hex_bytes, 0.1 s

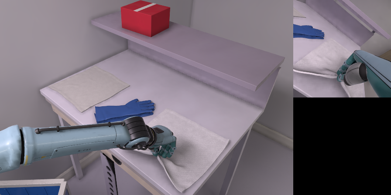R 42 723 600, 5 100 5, 65 -7 76, 0, tips 18 48 149, 26 63 150, 4 61 150, -15 57 145, -33 60 130. Camera 788, 0 61 79, 100 0 0

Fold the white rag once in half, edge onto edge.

7FD8027F7800800800FFF800800800800800800800800800800800800800800800
